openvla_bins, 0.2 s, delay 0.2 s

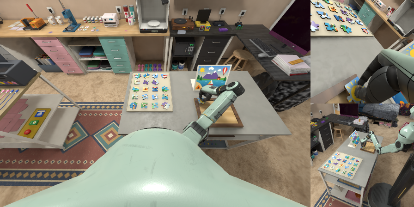R 379 -38 835, 2 54 84, -49 -73 48, 0, tips 20 43 148, 22 68 150, 8 54 76, -14 51 68. Base. Head 0 57. Camera 755, -1 -54 -84

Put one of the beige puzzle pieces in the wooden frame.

131 132 133 130 129 134 1 128 128 128 128 128 128 128 128 128 128 128 128 128 128 128 128 128
